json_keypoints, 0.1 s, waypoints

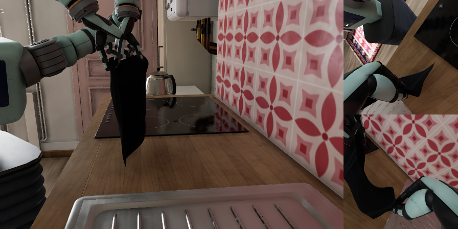R 443 188 257, -4 -3 -100, 74 67 -5, 0, tips 10 33 104, 14 43 104, 5 38 52. L 371 348 256, 60 25 -76, 44 69 57, 0, tips 8 -35 104, 15 -40 105, 5 -38 53. Camera 955 -233 323, -60 75 -27, 78 62 0
{"right": {"points": [447.2, 192.4, 376.4, 435.2, 181.8, 257.0, 450.0, 195.2, 256.0], "thumb": [9.7, 33.3, 103.7], "index": [14.4, 43.2, 104.5], "middle": [5.2, 38.3, 52.3]}, "left": {"points": [299.1, 318.5, 347.3, 375.5, 355.4, 261.8, 366.7, 341.6, 250.4], "thumb": [8.0, -34.9, 104.4], "index": [14.9, -39.9, 104.6], "middle": [5.3, -37.7, 52.8]}}

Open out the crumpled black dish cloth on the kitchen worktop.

{"right": {"points": [447.1, 192.6, 376.1, 435.5, 181.7, 256.8, 450.4, 195.1, 255.8], "thumb": [15.5, 56.0, 93.1], "index": [17.9, 23.2, 93.7], "middle": [5.2, 38.3, 52.2]}, "left": {"points": [300.0, 318.5, 347.1, 376.3, 355.3, 261.6, 367.7, 341.3, 250.2], "thumb": [14.1, -50.1, 98.4], "index": [16.4, -27.3, 98.8], "middle": [5.3, -37.7, 52.7]}}
